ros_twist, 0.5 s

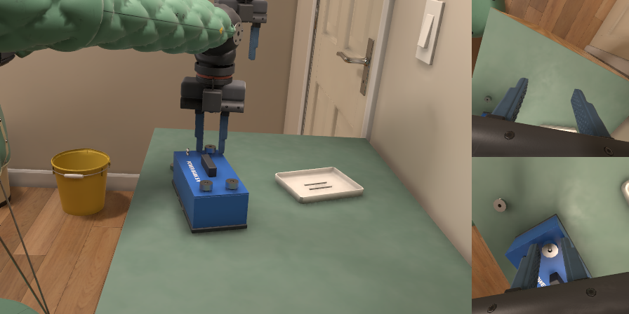R 650 -258 84, 0 0 -100, 99 -10 0, 29. L 716 19 203, -1 0 -100, 98 20 -1, 60. Camera 598 -1126 416, 11 92 -38, 99 -9 7

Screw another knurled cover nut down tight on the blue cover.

right_twist: {linear: {x: 0.001, y: 0.000, z: 0.001}, angular: {x: 0.00, y: -0.01, z: 1.99}}
right_gripper: {position: 0.029}
left_twist: {linear: {x: 0.000, y: 0.000, z: 0.000}, angular: {x: 0.00, y: 0.00, z: 0.00}}
left_gripper: {position: 0.060}
